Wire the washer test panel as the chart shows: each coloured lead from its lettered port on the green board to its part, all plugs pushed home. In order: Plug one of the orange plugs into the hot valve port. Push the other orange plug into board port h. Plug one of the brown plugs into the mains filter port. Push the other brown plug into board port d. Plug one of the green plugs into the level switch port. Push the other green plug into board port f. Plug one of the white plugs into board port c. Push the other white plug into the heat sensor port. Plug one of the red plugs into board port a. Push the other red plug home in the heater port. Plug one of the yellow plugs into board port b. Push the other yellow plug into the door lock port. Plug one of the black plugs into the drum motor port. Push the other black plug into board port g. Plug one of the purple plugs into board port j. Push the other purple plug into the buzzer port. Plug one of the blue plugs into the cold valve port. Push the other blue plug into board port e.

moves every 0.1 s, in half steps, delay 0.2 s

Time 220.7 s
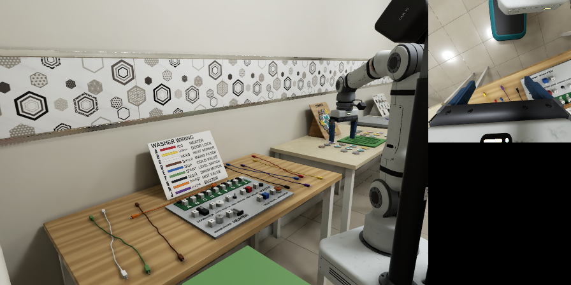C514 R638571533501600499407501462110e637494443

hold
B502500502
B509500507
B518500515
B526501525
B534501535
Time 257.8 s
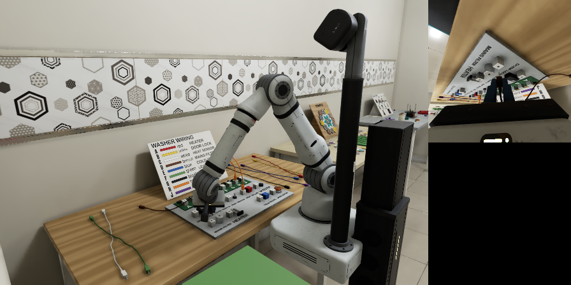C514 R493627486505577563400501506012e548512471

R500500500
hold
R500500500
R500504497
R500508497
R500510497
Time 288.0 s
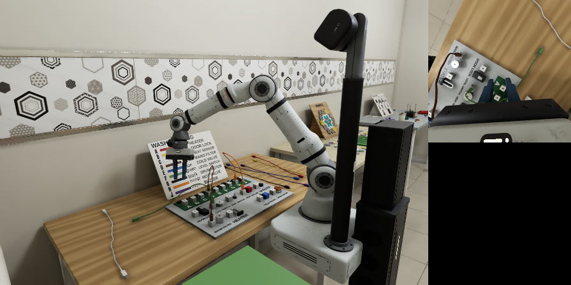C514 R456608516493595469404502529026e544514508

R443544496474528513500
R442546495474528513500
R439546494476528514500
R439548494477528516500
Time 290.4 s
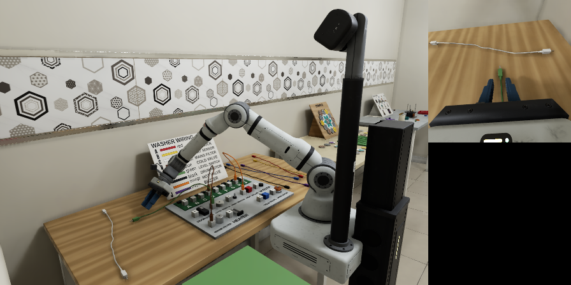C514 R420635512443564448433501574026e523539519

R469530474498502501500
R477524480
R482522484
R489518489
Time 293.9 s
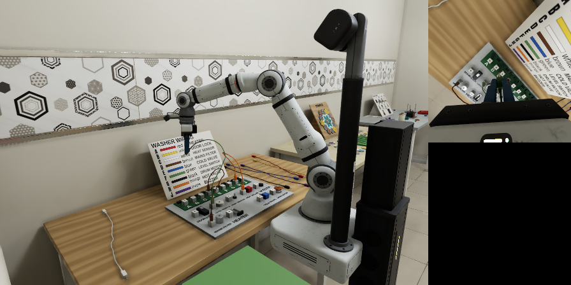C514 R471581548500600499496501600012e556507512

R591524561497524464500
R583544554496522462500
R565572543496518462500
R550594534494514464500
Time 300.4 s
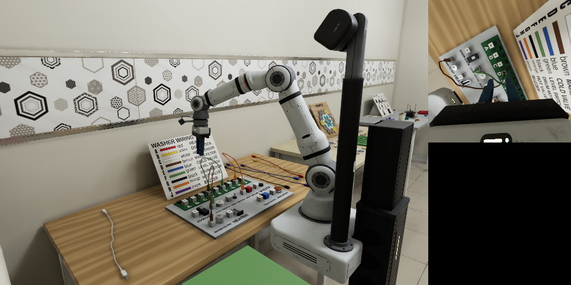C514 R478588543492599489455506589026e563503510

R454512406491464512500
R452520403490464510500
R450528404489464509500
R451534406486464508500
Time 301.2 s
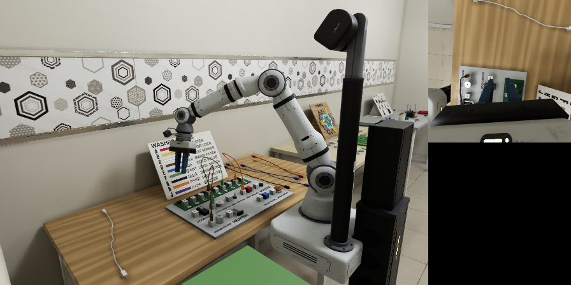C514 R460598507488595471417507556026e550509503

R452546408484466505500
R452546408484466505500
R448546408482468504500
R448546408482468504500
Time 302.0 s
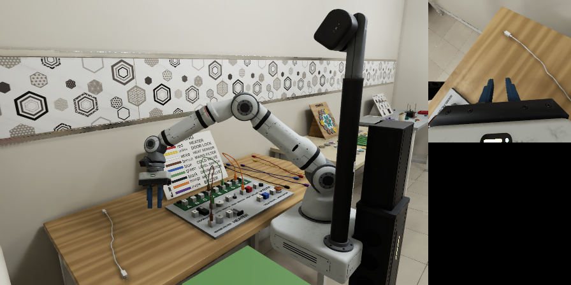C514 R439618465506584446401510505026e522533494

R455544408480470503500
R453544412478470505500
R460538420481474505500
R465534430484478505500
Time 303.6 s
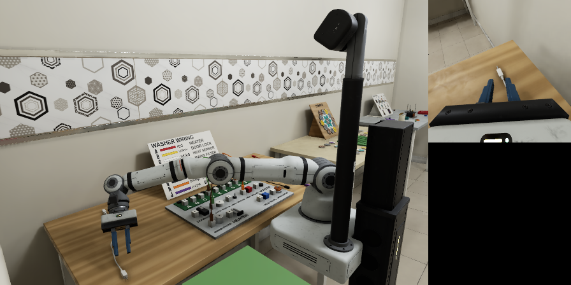C514 R424633434524570433405502468026e502582482

hold
R506514482500502500504
R513528464
R517534456
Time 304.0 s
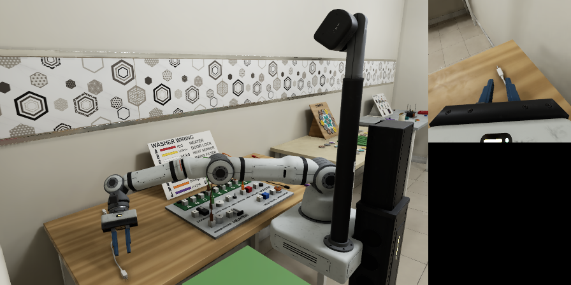C514 R424634433524570432405501468026e503580482

R513532462
R510526471
R508524478
R504518486
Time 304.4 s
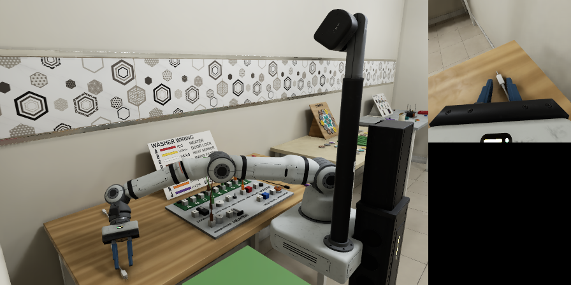C514 R427641425524570432405502469030e503578478

R501514492
hold
hold
R500502500500500500470
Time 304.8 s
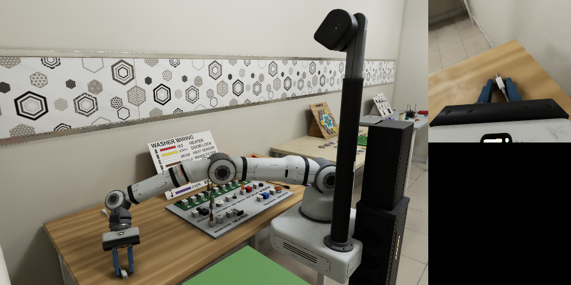C514 R427643424523570432405501469030e503579477

hold
hold
hold
hold
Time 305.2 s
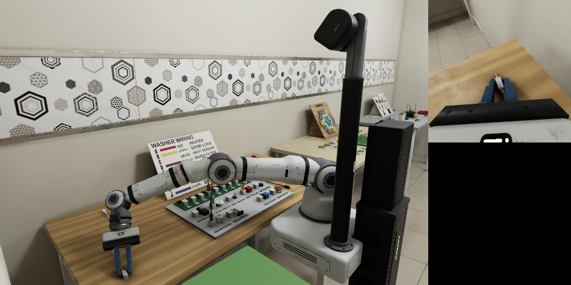C514 R427643424523570432405501469013e503579477

hold
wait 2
R506478513504504502500
R511452530510510503500
R520432551517516505500
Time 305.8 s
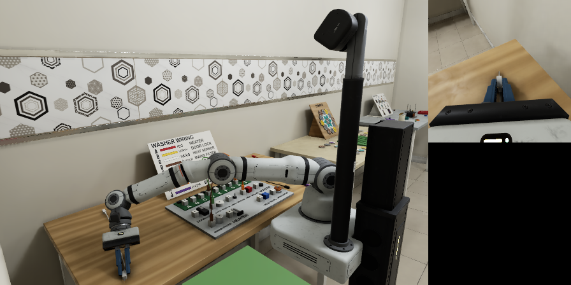C514 R428642424523570433405502470012e504576477

R528434565522522505500
R534434575525524506500
R534434582528526503500
R536438584528528500500
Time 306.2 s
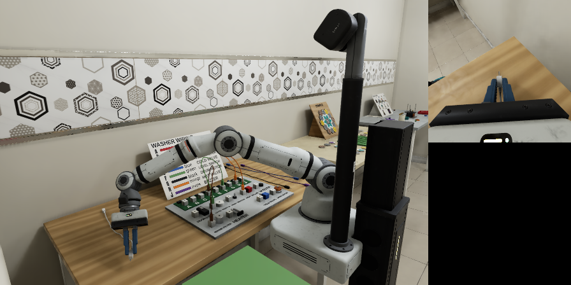C514 R433629437510580440401501484012e513547481

R536442584528528500500
R536440584530528499500
R534438582529526498500
R532438579528526496500
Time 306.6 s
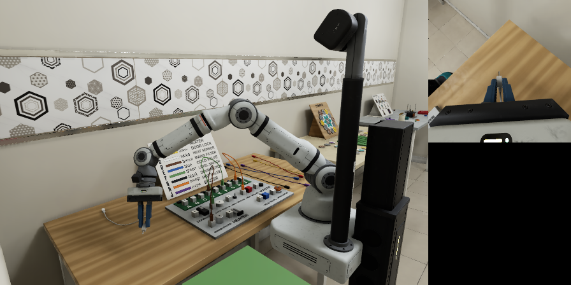C514 R440616454499590456400501505012e527527486

R533440581528528493500
R533440581529528492500
R534440582529528492500
R536440581528528490500
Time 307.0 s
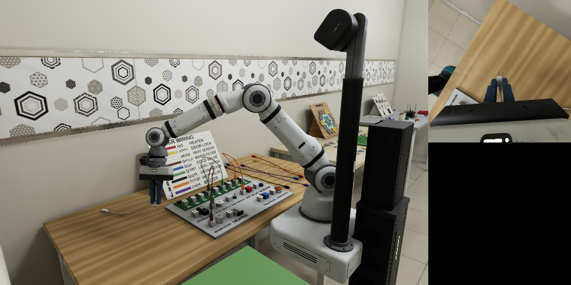C514 R447604471495597475403501524012e538516489

R538440580527528489500
R538442580526528487500
R536446581526528487500
R535454587524528486500
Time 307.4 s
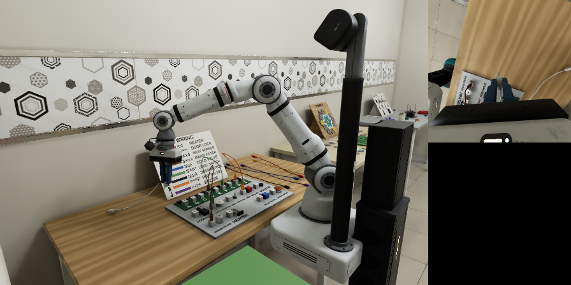C514 R455592488499600495410501543012e546510491

R536466591526528485500
R539478594525530483500
R540488596524530481500
R538498597522528480500
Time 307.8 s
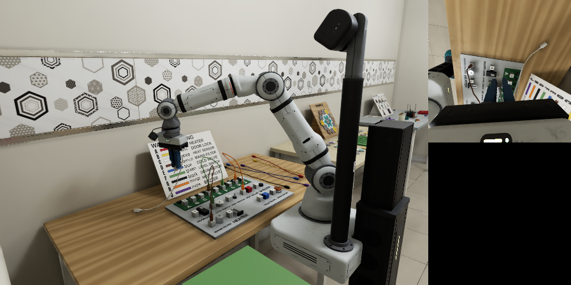C514 R462584506509599511421501561012e549509494

R538504597521528478500
R540514593521526478500
R539530589520526477500
R534556575521522475500
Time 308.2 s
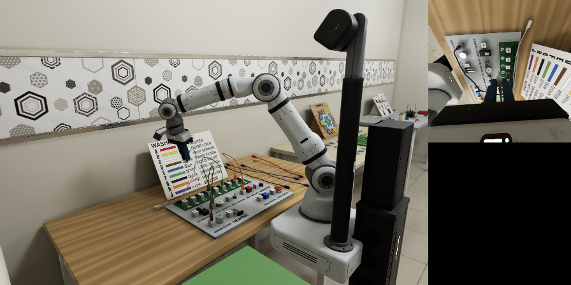C514 R472586528529593523436501577012e546511500

R527580563520520474500
R521594549519516475500
R519600544516516475500
R517600535513514477500
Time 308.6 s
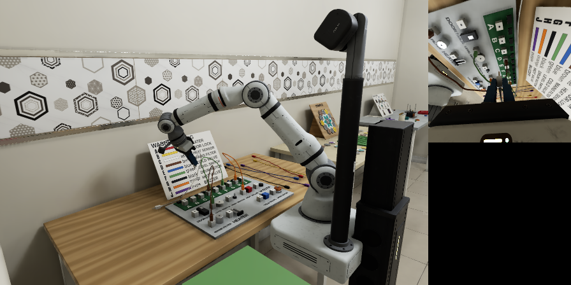C514 R477600540546584529447501585012e536519505

R512596529512512480500
R510586523509508485500
R506574518507506489500
R505552509
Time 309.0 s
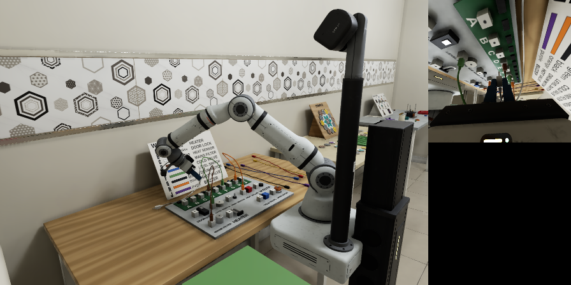C514 R480620547561573531454501589012e524533509

R501528502
R500510500500500500500
R500502500
hold
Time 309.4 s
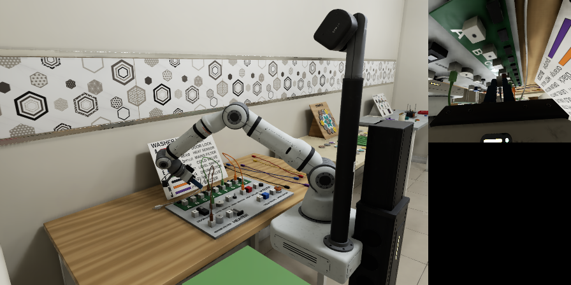C514 R480628548563571531456500590012e521537511

hold
hold
hold
hold
R500500497
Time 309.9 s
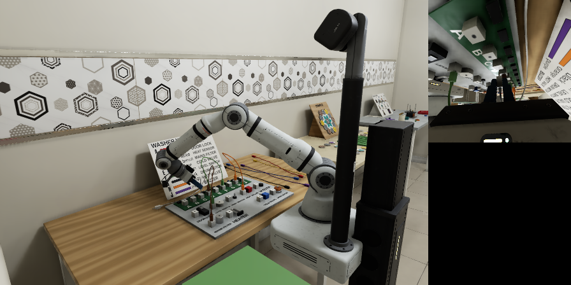C514 R480628548563571531456500590012e521537511

hold
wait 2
R500502500
R499506498
R499510498
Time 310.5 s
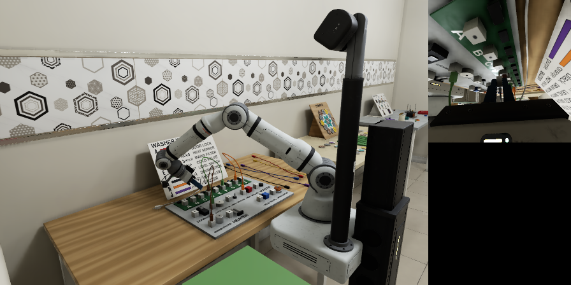C514 R480628548563571531456500590012e521538511

R499510498
R502508499
R502508499
R500508500
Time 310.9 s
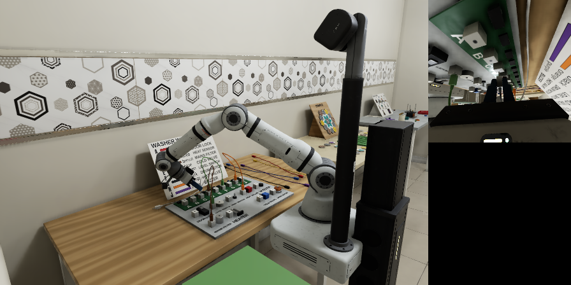C514 R480630547563571531456500590012e520539511

R500510500
hold
R500506497
hold
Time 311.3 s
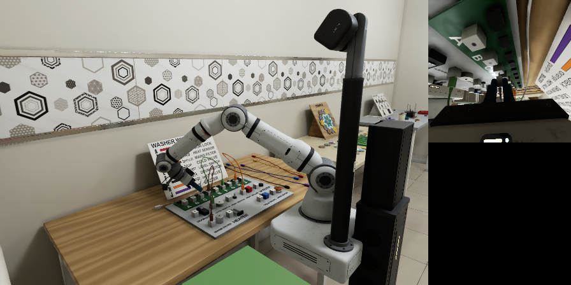C514 R480631548563571531456500590012e520539511

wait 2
R500504497
R500508497
R500512497
R500512497
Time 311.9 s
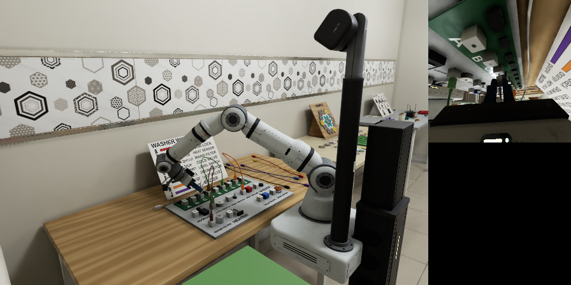C514 R480632548563571531456500590012e520540511

R499514498
R499516498
R499518498
R499516498
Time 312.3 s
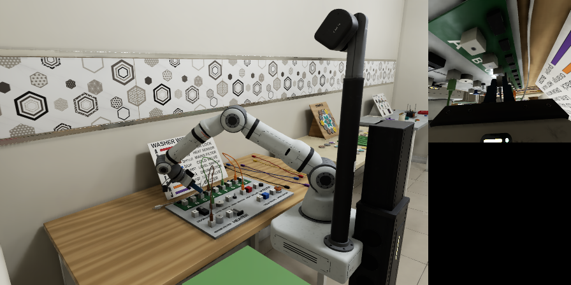C514 R480633548563571531456500590012e519541511

hold
hold
R500504497
R500498497497500502514
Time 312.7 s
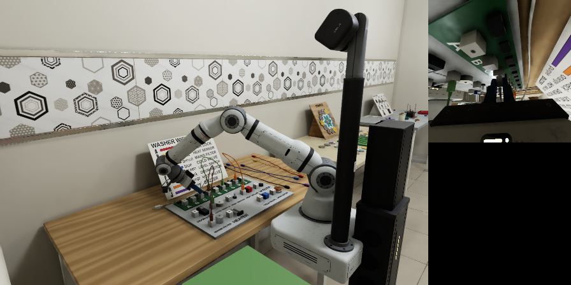C514 R480634548564570532456500590012e519541511

R500496497
hold
hold
hold
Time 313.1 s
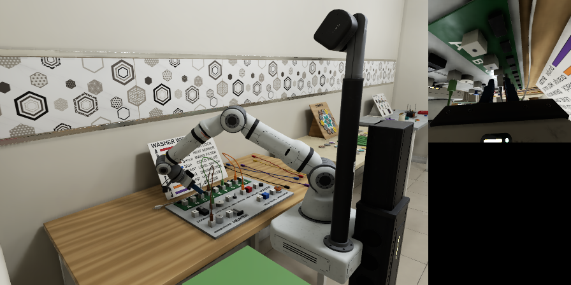C514 R480633547563571531456501590026e519540511

hold
R487466493498500507500
R474434487494500512500
R472422487490502523500
R477434493485504530500
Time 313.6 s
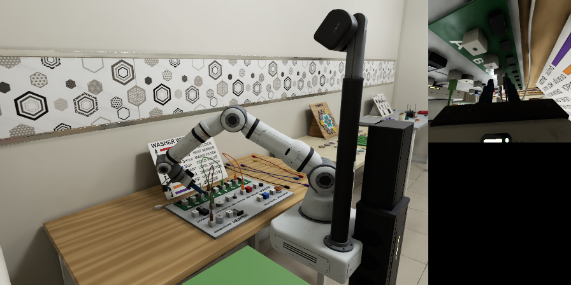C514 R477627546560575529456500590026e521537510

R480442498482504535500
R485448497483504536500
R486452498483506536500
R486454498483506536500
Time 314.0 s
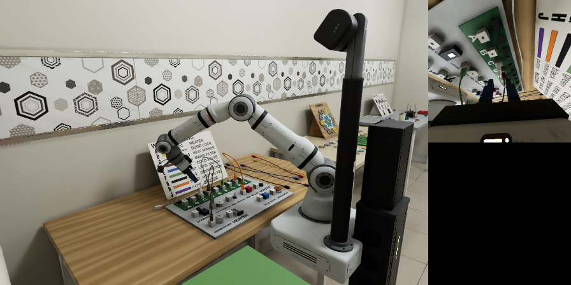C514 R473614545541589519458500591026e532525511

R484452500483504536500
R486454498484504538500
R485462497484506538500
R480472498484506538500
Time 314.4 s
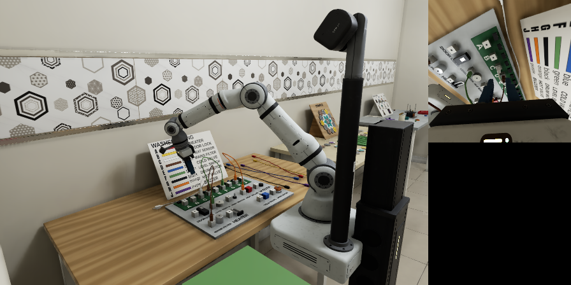C514 R470604544516598506461501592026e543515511

R473492498486508537500
R468512498486510537500
R461532495486510537500
R459542494486508537500
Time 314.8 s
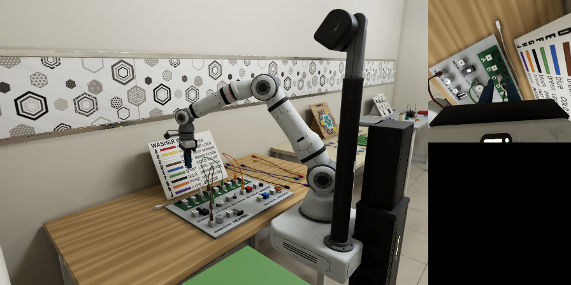C514 R464602544490599495466501594026e551510512

R459548494487508538500
R458550495488510540500
R459550494490510539500
R459546494490510539500
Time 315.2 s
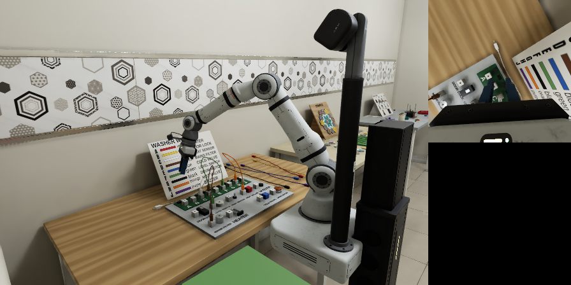C514 R457609543466593488471501596026e551511515

R461542495490508536500
R463538496493508533500
R466536496494508531500
R472532497494506528500
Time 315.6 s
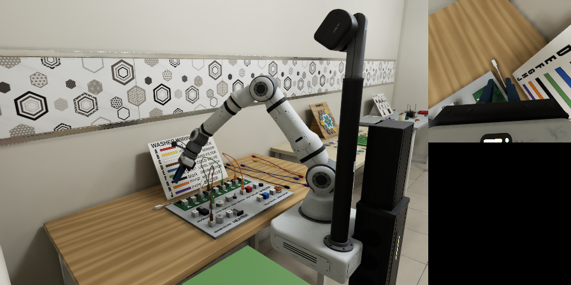C514 R448619542440579485478501598026e547514518

R482520499496504518500
hold
hold
hold
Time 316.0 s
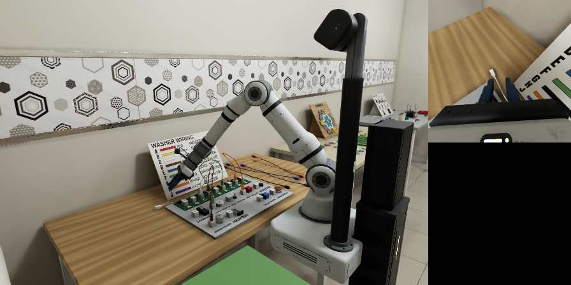C514 R444624542430570486481501598026e544517520

hold
R484524482500486500500
R466548466500474500500
R457562462500470500500
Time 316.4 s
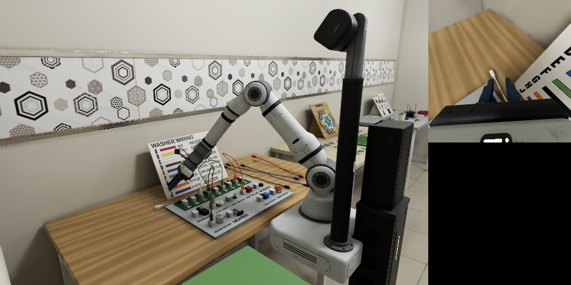C514 R443625540430570483478501597026e543518521

R461554467500476500500
R469544476500484500500
R471540482
R476534486
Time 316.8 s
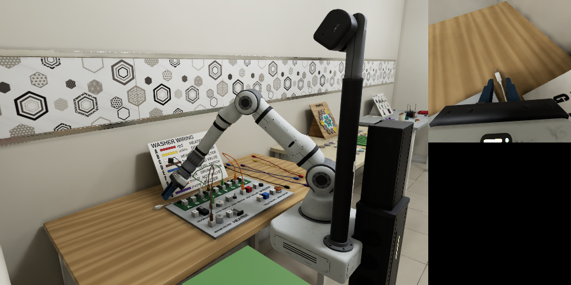C514 R435636534434570472462501593026e532529523

R481526489
R488518494
R494512499
hold
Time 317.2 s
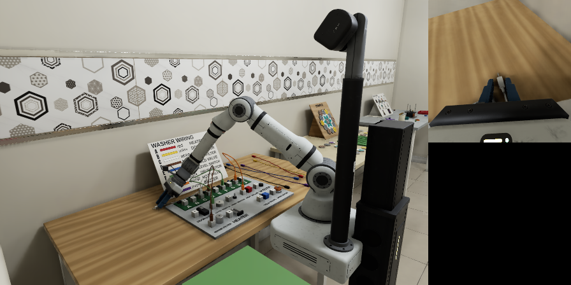C514 R431642531435570471461501592026e528534523

R500504500500500500474
hold
hold
hold
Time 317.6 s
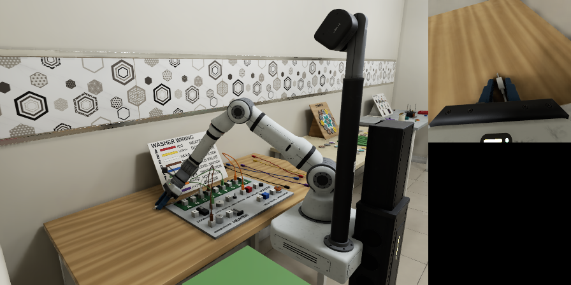C514 R430643531435570471461501592021e528534523

hold
hold
hold
hold
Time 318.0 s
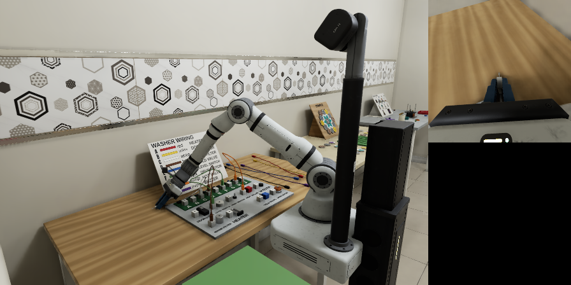C514 R430643531435570471461501592012e528534523

R509474498502494496500
R519446498504488489500
R532422502508480484500
R542422505511476479500
R548428506514472476500
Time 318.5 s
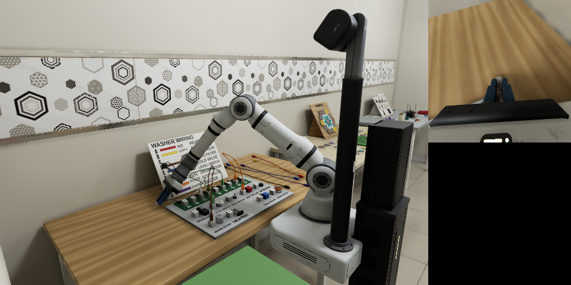C514 R435632531444576468451501587012e532528522

R549430504517470476500
R548430506517470476500
R547428504517472476500
R547428504518472478500
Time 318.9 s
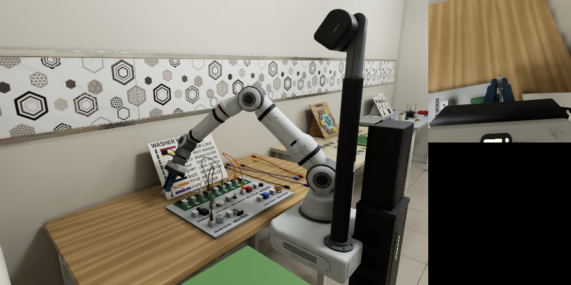C514 R444619532461586467437501577012e540520519

R549428504521472478500
R549430504522470480500
R548430503522470483500
R550430502522470483500
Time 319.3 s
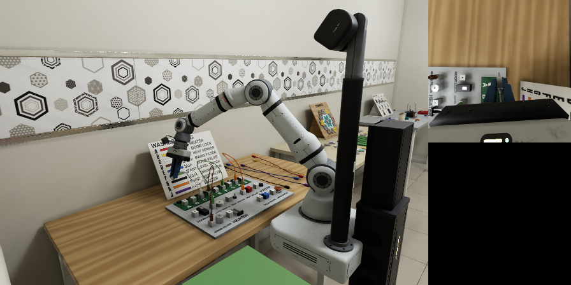C514 R455603533482596476421501561012e545514515

R551432503523470484500
R552436505524470486500
R554442503524472486500
R562454504526472487500
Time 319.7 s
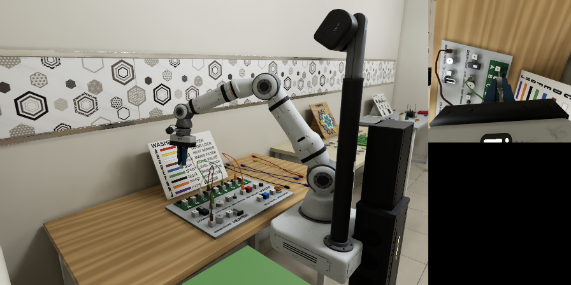C514 R465589534496599491410500544012e552509509

R571470505527472489500
R576484506525470490500
R579494506527472492500
R581504505528472493500
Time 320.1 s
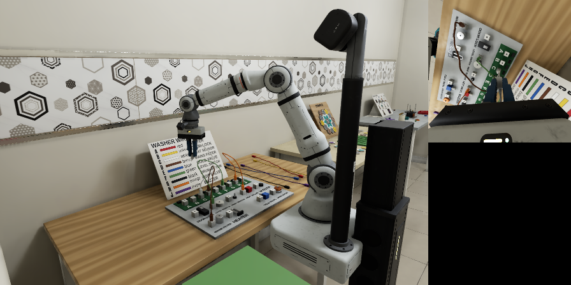C514 R480584535503599510403501524012e563502504

R582510504529472495500
R575524505530474496500
R566540506532476498500
R558562505532478498500
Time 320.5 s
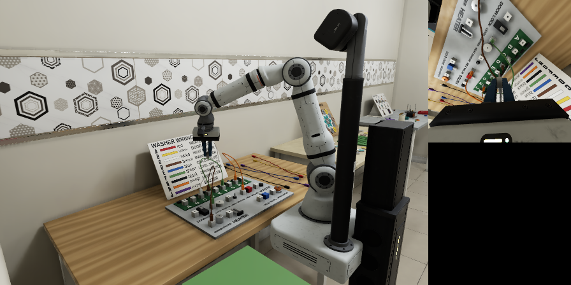C514 R495587537502596528400500507012e578497498

R552578505534480498500
R544592504536482500500
R540596502535482503500
R536596500532484505500
